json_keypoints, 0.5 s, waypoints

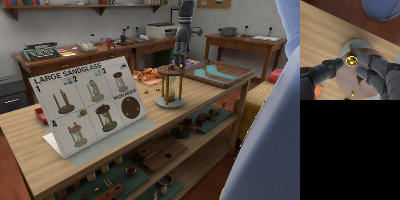R 601 -231 228, 0 0 -100, -31 95 0, 25, tips 0 -24 176, 15 23 178, -15 23 178. Base. Camera 24 578 493, 63 -64 -44, -71 -70 -1
{"arm": {"points": [601.1, -231.7, 347.6, 608.0, -252.6, 227.5, 593.9, -210.0, 227.6], "thumb": [0.0, -24.4, 176.2], "index": [15.2, 22.6, 177.5], "middle": [-15.2, 23.3, 177.9]}, "base": [0.0, 0.0, 0.000]}

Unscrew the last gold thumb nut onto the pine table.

{"arm": {"points": [597.3, -231.3, 348.0, 584.4, -249.3, 228.0, 609.9, -212.5, 228.1], "thumb": [0.0, -25.0, 176.2], "index": [15.2, 22.5, 177.6], "middle": [-15.2, 22.7, 177.5]}, "base": [0.0, 0.1, 0.000]}
